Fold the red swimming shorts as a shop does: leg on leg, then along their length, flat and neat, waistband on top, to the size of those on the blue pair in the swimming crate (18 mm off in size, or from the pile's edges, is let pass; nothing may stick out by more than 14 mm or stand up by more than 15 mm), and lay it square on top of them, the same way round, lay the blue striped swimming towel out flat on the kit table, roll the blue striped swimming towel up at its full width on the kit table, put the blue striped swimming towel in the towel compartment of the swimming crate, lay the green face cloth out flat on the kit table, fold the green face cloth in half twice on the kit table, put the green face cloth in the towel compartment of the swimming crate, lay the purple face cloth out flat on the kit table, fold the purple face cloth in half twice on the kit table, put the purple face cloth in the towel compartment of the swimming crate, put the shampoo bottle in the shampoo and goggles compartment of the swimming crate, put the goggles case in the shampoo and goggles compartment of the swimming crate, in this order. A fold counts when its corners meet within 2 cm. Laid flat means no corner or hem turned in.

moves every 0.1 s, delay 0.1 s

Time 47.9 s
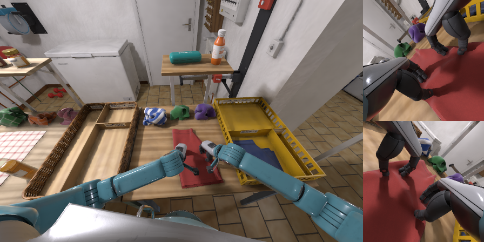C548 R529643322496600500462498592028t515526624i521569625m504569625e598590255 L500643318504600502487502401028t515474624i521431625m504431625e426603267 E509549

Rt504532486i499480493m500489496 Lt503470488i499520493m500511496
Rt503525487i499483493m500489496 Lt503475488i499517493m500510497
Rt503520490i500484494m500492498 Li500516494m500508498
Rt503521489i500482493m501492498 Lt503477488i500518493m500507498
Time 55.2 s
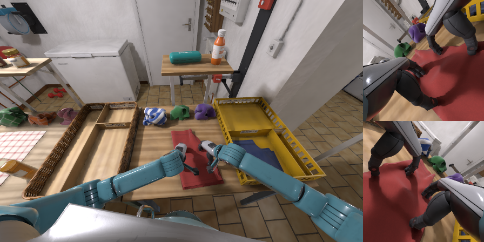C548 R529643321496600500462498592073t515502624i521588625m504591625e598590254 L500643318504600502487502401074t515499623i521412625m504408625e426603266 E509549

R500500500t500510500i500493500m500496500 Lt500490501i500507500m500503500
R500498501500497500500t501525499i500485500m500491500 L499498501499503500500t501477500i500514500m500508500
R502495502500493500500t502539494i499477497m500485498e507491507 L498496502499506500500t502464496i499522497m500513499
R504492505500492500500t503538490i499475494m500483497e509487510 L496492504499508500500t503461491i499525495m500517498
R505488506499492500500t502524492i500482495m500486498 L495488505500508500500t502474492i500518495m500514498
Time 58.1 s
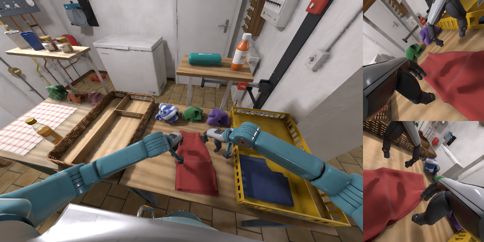C548 R535629328497600498441500581052t515513624i521580626m504580625e606578263 L493629323503600499464500407052t515487624i521420625m504420625e415595276 E509549

hold
R500499500e501502501 L500499500e500503502
Re502505502 Le501507504
Re504509504 Le501511506
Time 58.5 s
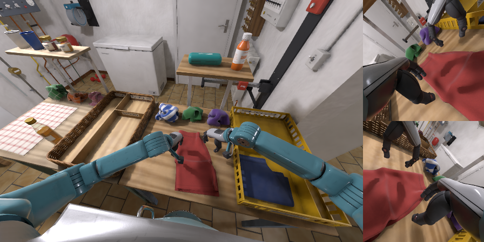C548 R535628328497600498441500581052t515513624i521580626m504580625e606577263 L493628323504600499464500407052t515487624i521420625m504420625e415595276 E509549

Re504511505 Le502514508
Re505512505 Le503516509
Re505512506 Le503516509
Re504511506 Le503515509
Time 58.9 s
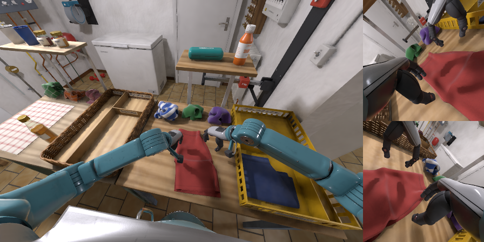C548 R534621326497600498441500581052t515513624i521580626m504580625e607575262 L493621321504600499464500407052t515487624i521420625m504420625e415594276 E509549

R500500500e503510505 L501500500e503512507
R500501500e501507503 L501501500e502508505
Le501503502
L500500500
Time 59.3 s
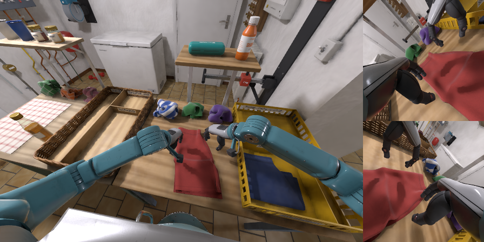C548 R534616324497600498441500581052t515513624i521580626m504580625e608574262 L492616319504600499464501407052t515487624i521420625m504420625e416594278 E509549

hold
hold
R500501506501496500500 L498501508501507500500i500501500
R500500512502493501500t500501500i500499500m500499500 L496501515502514500500t500499500m500501500
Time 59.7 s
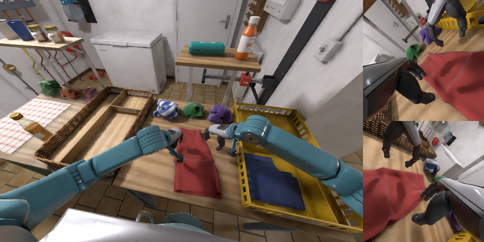C548 R534616324497600498441500581052t515513624i521580626m504580625e608574262 L493616319504600499463501407052t515487624i521420625m504420625e416594278 E509549

R499500514502492501500 L495500519502516499500
R499500514502492501500 L495500518502516499500m500499500
R499500514503491501500 L496500517502517499500t500499500i500501500m500501500
R499500513503491501500t500501500i500499500 L497500517502517499500i499500500m500500501
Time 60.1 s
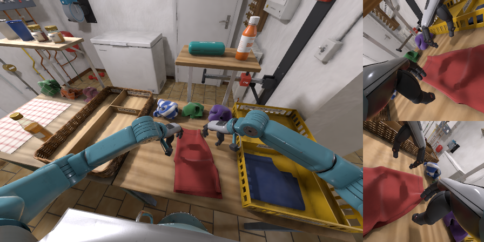C548 R534616330496600501431497573050t515514624i521579626m504579625e607573265 L491616327504600501443503418050t515486624i521420625m504420625e410589280 E509549

R499500513502492501500m500499500 L498500517503516499500t500495500i500503500m500502500
R498500513502492501500 L499500517503516499500t500499500i500502500
R498501512502492501500t500501500m500499500 L499501516502516499500t500495499i500503500m500502499
R498500512503491501500i500499500 L501500516502516499500t500499500i500500501m500501500
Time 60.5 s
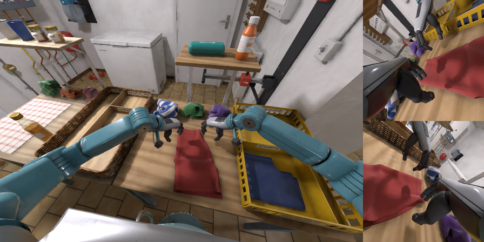C548 R533616336494600503423493563049t515515624i521578626m504579625e605571268 L490616334506600504424507435046t515483624i521423625m504422625e406584284 E509549

R498500512502491501500t501504500i500496500m500498500 L502501515501516499500t500501500i500500501
R497501511501491501500t500502500i500498500 L502502515501516499500t500501500i500501500m500499500
R497503511500490501500t500504500i500497500 L503502515501516499500t500501500i500501499m500501500
R497504511500490501500t499500500i500501500 L503503515500515499500
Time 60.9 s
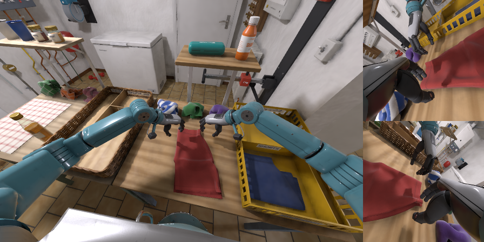C548 R532616341492600505415491552044t515517624i521576626m504577625e602571271 L491617341508600504411509455045t515483624i521424626m504422625e406580288 E509549

R497505511500490501500t500499500i500501500 L503505515500515499500
R496505511501490500500t500499500i500501500m500499500 L503506515500516500500t500499500i500501500m500501500
R495505511501490500500 L504506514500516500500t500496500i500502500
R495506511500491501500t500501500i500498500 L504506514501515499500t500499500i500501500m500501500
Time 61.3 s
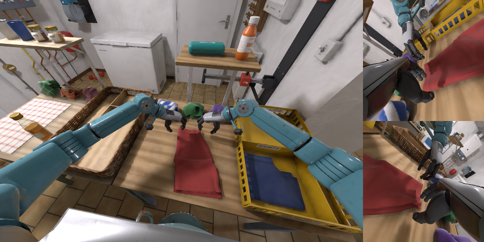C548 R530619345491599504408490539044t515517624i521576626m504576625e596571276 L492619347509600502403509476043t515482624i521424625m504424625e411577294 E509549

R495507510500491501500i500499500 L504507514501515499500t500496500i500502500m500501500
R496507509501491500500 L504506512500515500500t500501500i500500501
R498505506501494500500 L503503508500509500500
R499502502 Li500499500
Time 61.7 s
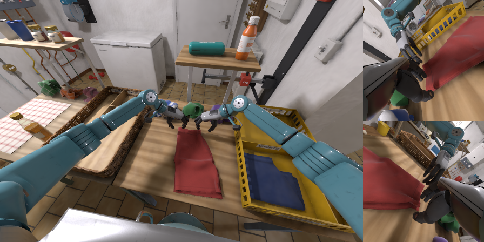C548 R528621349489599503404489526042t515518624i521575626m504576625e589570281 L494621352511599500401511497040t515480624i521425626m504425625e420575299 E509549

hold
hold
R497506501t500501500m500499500 L501507500500501500500i500501500
R494512502500499500500i500499500 L503513501500502500500t500499500m500501500
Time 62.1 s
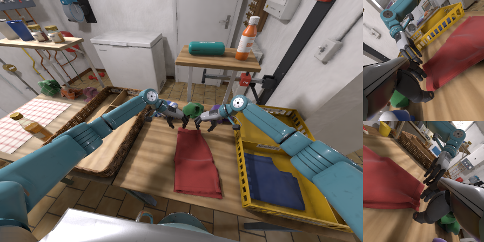C548 R528622350489599503404489526042t515518624i521575626m504576625e588571281 L494622353511599500401511498042t515482624i521425625m504425625e421575300 E509549

R493515501500498500500 L504515501500502499500t501495500i500503500
R494513501500498500500 L503513501t500498500i500501500m500502500
R495512501t500501500 L502512500500501500500t500496500i500503500m500501500
R497510501500499500500 L501510500500502500500t500501500i500499500
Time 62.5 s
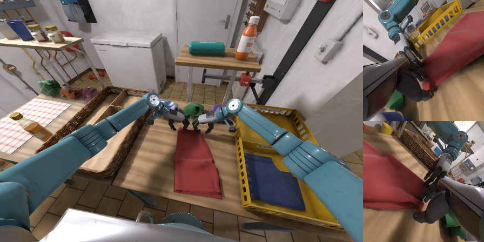C548 R525627350489599503403489523041t515519624i521574626m504575625e583572282 L495628353512599499401512500037t515479624i521427625m504426625e424577299 E509549

R499509500500499500500 L501509500i500499500
R500507500 L501507500i500499500
R500506500 L500506500
R500505500 L500505500
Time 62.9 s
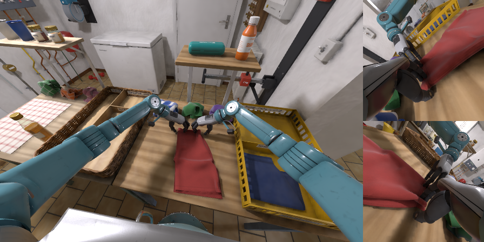C548 R525631350489599502403489522040t515519624i521574626m504575625e581573282 L496631353512599499401512502038t515479624i521427625m504426625e426578299 E509549

hold
hold
R499504500t500502500i500498500m500498500 Lt500498500i500502500m500502500
R498504500500500501500t500506499i500495499 L501504500500500499500t500494500i500504500m500501500
R498504500500500502500t501517496i499488497m500494498 L502504500t501482496i500512497m500505498
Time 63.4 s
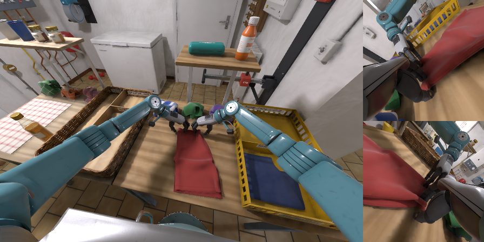C548 R525631351489599503403489522039t515519624i521573626m504574625e580573283 L496631353511599500401512502037t515480624i521428625m504427625e427578300 E509549

R497504500t502525494i499484496m500492498 L502505500500500498500t502475494i499515496m500507498
R498503501501500502500t503531489i499480493m500489496 L502504500500500498500t503469488i499521493m500511497
R499502500i500483495m500490498 Lt503476490i499519494m500511498
R500502500500500501500t501514495i500486496m500492499 L501502500500500499500t502485494m500508498
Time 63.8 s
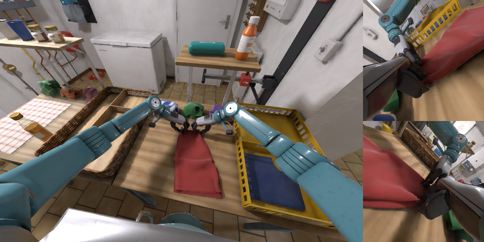C548 R523632351486599504404486522001t517545618i520560622m504563622e580574282 L497632353514599500401514502001t517455618i520439623m504438622e427578299 E509549

R500502500500500502500t501509497 L501502500500500498500t501490496i500514495m500505499
R499502500t501508497i499488496m500495499 L501502500500500498500t501491497i500513496m500504500
R499502500500500502500t500506498i499490497 L501502500500500498500t501494498i500512497
R499502500500500502500t500503500i500492498m500497500 L502502500500500498500t500495499i500511497m500503500
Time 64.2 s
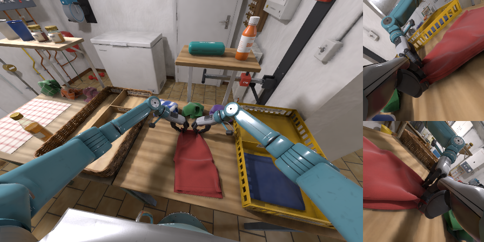C548 R523631351484599504404484522000t517545619i520559623m504561623e579575282 L498632353517599500401517502000t517455619i521440624m504440623e427579299 E509549

R499502500501500502500t500504500i500490498m500497500 L502502500500500498500t500495499
R499502500501500503500t500506499i500490497m500496499 L502502499500500497500t500495499i499510497m500502500
R498503500501500503500t501509497i499488496m500495499 L502503499500500497500t500492498i499511497m500503500
R498503500500500503500t501510496m500495498 L501503500499500496500t501488496i499513496m500504499
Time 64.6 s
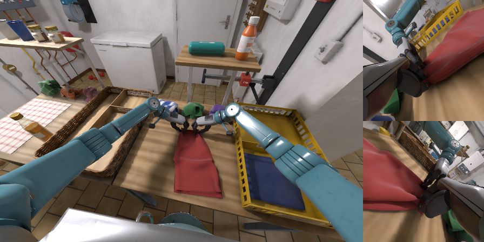C548 R522631351480598505405479522000t517543621i521558624m504559624e579576281 L498631353521598500402521502001t516457621i521441624m504442623e428580298 E509549

R498503500500500504500t501513495i500486495m500494498 L501503500499500496500t502484493i499516494m500506498
R499503500501500505500t502519491i500481492m500492497 L501503500500500496500t502481491i499518492m500507497
R499502500501500505500 L502503499500500495500t502482492i499518493
R500502500501500504500 Lt502483492i499517493m501505498
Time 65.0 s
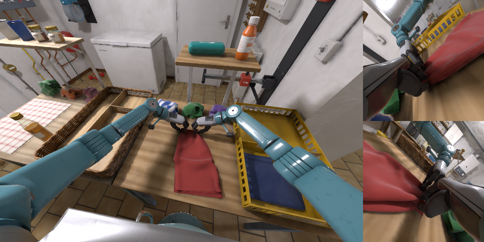C548 R521632351473596506406473522000t517544621i523558625m504558624e579577281 L499631353527596500404527502000t517457621i521442625m504445623e428581297 E509549

Rt502517492i496483493 Lt501484494i498516494m501504499
Rt502515494i496485494m501494498 L500503500t501487495i498515494m500503499
R500502500t503518492i496483492m501493497 Lt501484493i499517493m500504498
Rt505527485i498475488m501490495 Lt504472485i499526488m500509496
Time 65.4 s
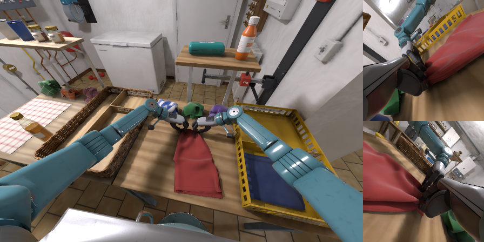C548 R521632351471595507407470522000t515545621i522557625m504556624e579578280 L499631353529596499404529501000t516457622i520441625m504445623e428581297 E509549

Rt505528484i499474487m501489495 Lt504470482i499528486m501510495
Rt506529484i500473487 Lt504470482
Rt506529483 Lt503469482
Ri499473486m500489494 Li498528486
Rt505530482i498472486m499488494 Lm500509496
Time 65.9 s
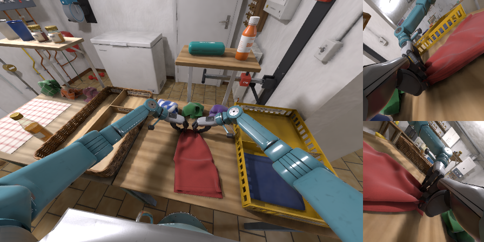C548 R521631351471595507407470522000t516545621i522557625m505555624e578578280 L499632353529596499404529501000t517456621i521441625m505447623e428581297 E509549

Li498529486
Lm500510495
Lt503469481
Rt505531482 Li498529485
L500502499
R501498499i498472485m502489494 L499499499
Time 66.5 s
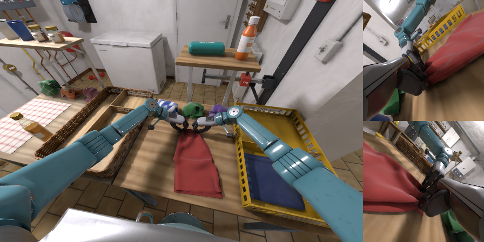C548 R521631351471595507407470522000t515545621i521557626m503554624e578578280 L499631353529596499404529501000t517456622i521442626m505447623e428581297 E509549

R501494499i498471485 L499495499
R501491499e508495501 L499492499t503468481
R501489499e509495501 L499489499
R501489499m502488494 L499489499
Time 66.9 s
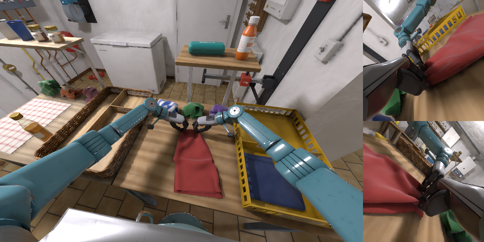C548 R521629351471595507407470522000t515546621i522556626m503554624e581577280 L499629353529596499404529501000t517456622i521442626m505447623e427581296 E509549

R501490499 L499490499
R500490499 L499490499
R501491499 L499490500m500510495
R501494499
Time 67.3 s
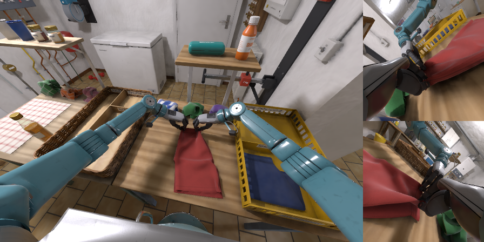C548 R521625350471595507407470522000t516546621i522556626m506554624e583576280 L499625352529596499404529501000t517456622i521442626m505447623e424580297 E509549

L500498500
hold
hold
hold
R500503500499499497500i497473486 L499501500
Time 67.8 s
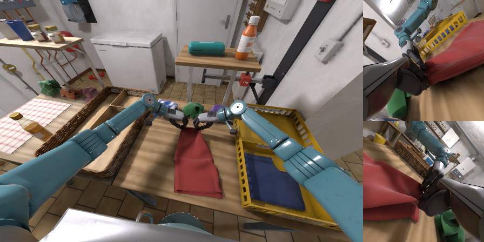C548 R522623350471595507407470522000t516546621i522556626m506554624e584575279 L499623352529596499404529501000t517456622i521442626m505447624e424580297 E509549

R500505500499499495500t503522489i497479490m499492496 L499502500
R500504500499500494500t501501499i498496497m498503499 L500503500e498498501
R502503500499501494500t500492503i499501500m499504501
R505501500498501495500t499483503i499508500m499510501 L500501501
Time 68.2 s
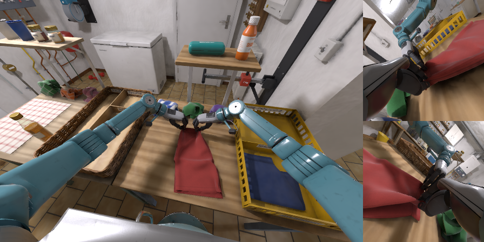C548 R522625350477597505405476521000t516545621i522557626m505555624e584574281 L499624352529596499404529502000t517456622i521442626m505447624e424580297 E509549

R507500499498501495500t500487503i500504500m500505501
R509500498499501495500t500488501i500508500m500507500 L500500500
R511499497499502495500t500498500i500501500m500501500
R512499497499502496500t500495500i500506500m500505500
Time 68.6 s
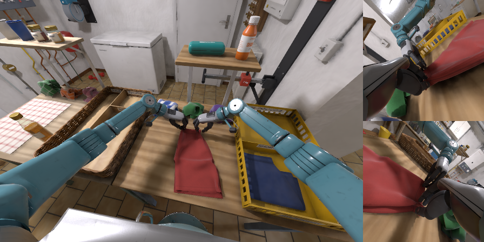C548 R525625349484599504404484523018t515530625i521563626m504563625e585573281 L499624352529596499404529502000t517456622i521442626m505447623e424579297 E509549

R512498498499502496500t500499500i500502500m500502500 L500500500500500499500
R511497497499506497500t500493500i500507500m500507500 L499499500500500497500
R511494496499511498500t500498500i500501500m500501500 L499498500500500495500
R510490495499514498500t500494500i500506500m500506500 L499496499500500494500
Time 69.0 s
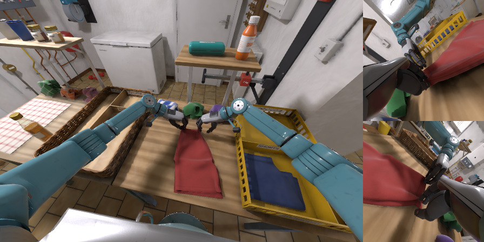C548 R530624348490599503405490529027t515526625i521568626m504568625e590572280 L499624352531595499405531502000t517456622i521442626m505447623e423580297 E509549

R510486495499514498500t500499500i500501500m500501500 L499495499500500494500
R509484495499514499500t500493500i500507500m500507500e520491491 L498494499500500493500
R508484495499514499500t500498500i500501500m500501500e518490492 L499494499500500493500
R506485496499514499500t500494500i500506500m500506500 L499494499500500494500
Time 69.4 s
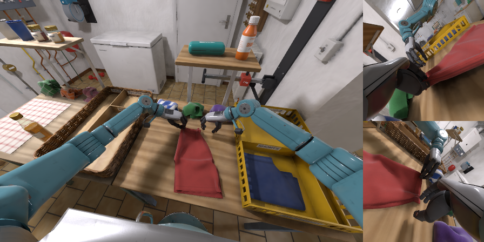C548 R534619346493600504412493548036t515522625i521572626m504572625e598570275 L498622352539592499408539502000t517456622i521442626m505447624e422581295 E509549

R504486497499515499500t500499500i500501500m500501500 L499494499500500494500
R502488499498516500500t500493500i500506500m500506500 L499495499499500494500
R500489500498516501500t500498500i500501500m500501500 L499495499499500494500
R499490500498516502500t500495500i500505500m500505500 L499496499500500495500i498530485
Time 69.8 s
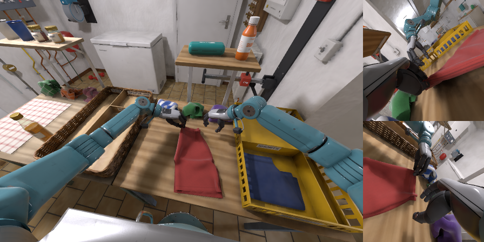C548 R536613345495600503425494566045t515517625i521577626m504577625e603567273 L498619352548588499412548501000t517456622i521442626m505447624e422583294 E509549

R499490500498517502500t501499500i500502500m500501500 L499496499500500496500
R498490501497517502500t501496500i500504500m500504500 L499496498500500496500
R497490501498517502500t500498500i500502500m500502500 L499496498500500495500i498530485
R496491501498516502500t500497500i500502500m500503500 L499496498500500495500
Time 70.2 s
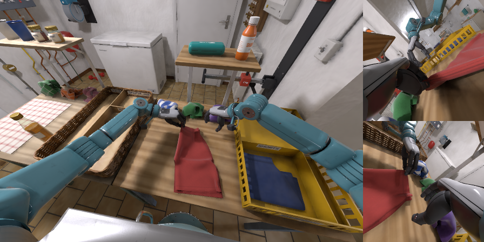C548 R536609345493600501443495582052t515513625i521581626m504580626e603567273 L498618351553585499415553501000t517456622i521442626m505447624e421584292 E509549

R496492501498516502500t500498500i500502500 L499496498500500495500m500510495
R495492501498517502500t500498500m500502500 L499496499500500495500t503467481
R493492501498517502500t500498500i500502500m500502500 L499497499500500495500
R491493501498517502500 L499497498499500495500m499511494
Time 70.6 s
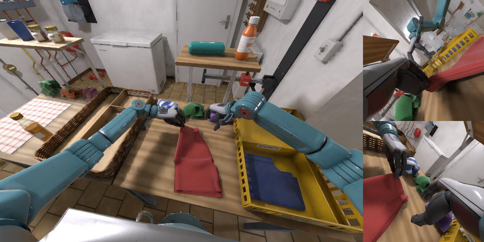C548 R534605346490600500465496594058t515510625i521583626m504583625e601568274 L498616350559580499420559501000t518456622i522442626m506447624e421585291 E509549

R490494502498517502500t500498500i500502500m500502500e488500509 L499497498499500495500t503467480i497530484
R489494502498517502500m500501500 L499497498500500495500i497531484
R489494503498515502500 L499498498500500496500t503467480
R492496502498509501500
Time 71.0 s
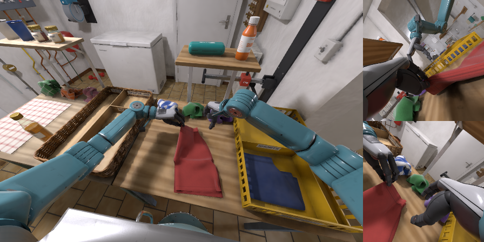C548 R530602346487599500490499599062t515508625i521585626m504585625e596569278 L498614349565576499424565501000t518456622i522442626m504449623e421587289 E509549

L500500500500500499500t503466480
R500500500500501500500 L500500500
hold
hold
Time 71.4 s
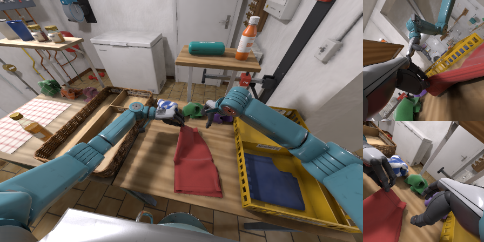C548 R528601347486599500499500600062t515508625i521586626m504585625e593569279 L498614349567574499426567501000t518455622i522442626m503449623e421587289 E509549

hold
hold
R503503500502493500500t500501500i500499500m500499500 L500499500
R506506500504486500500t500504500i500498500m500498500 L500497499
R508508500504483500500t500502500i500499500 L501496499
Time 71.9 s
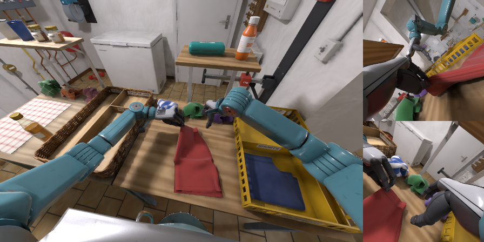C548 R529602347486599501492498600062t515508625i521585626m504585625e596569277 L498614349567574499426567501000t518455622i522442627m503449623e421587289 E509549

R508508500504483500500t500504500i500498500m500498500 L501497499
R507508500504484500500t500511499i499493499m500496499 L501497499
R506508500504484500500t500501500i499500500m500499500 L500497499
R505508500505483500500i500501500 L500496499
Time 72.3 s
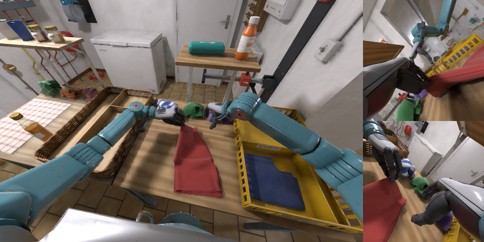C548 R531605347486599503471493595053t515514625i521582626m504582625e600569274 L498612349567574499426567501000t518455622i522442627m503449623e420587289 E509549

R504508500504483501500t500496500i500501500m500500501 L500496500
R503508500504484501500m500499500 L501497500
R503508501504484500500i500498500m500498500 L501497499
R502508500504484500500t500501500 L500496499
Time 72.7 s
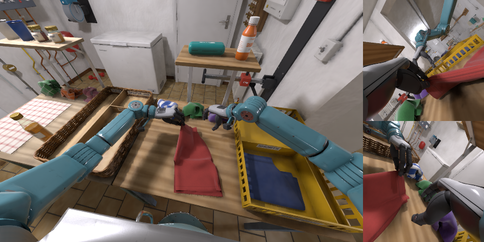C548 R533608347484599506449487585054t515513624i521582625m504582626e603569272 L498611349567574499426567501000t518455622i522442627m503449623e420587289 E509549

R502508500504484500500i501500500 L500496499
R502508500505484501500i500499500 L500497500
R501508500505485503500 L500497499
R500509500504486503500t500504500i500497500m500498500 L500496499
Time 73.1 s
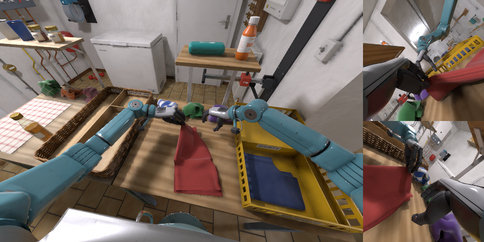C548 R534612347482598508430482569052t515513624i521581625m504580626e604568271 L498610348567574499426567501000t518455622i522442627m503449623e419587288 E509549

R499509500504486503500t500501500i500499500 L501496499
R499509500504485503500t500504500i500497500 L500497500
R499509501504485503500t500501500i500499500 L500497500
R498509501504485503500t500499500 L500497500
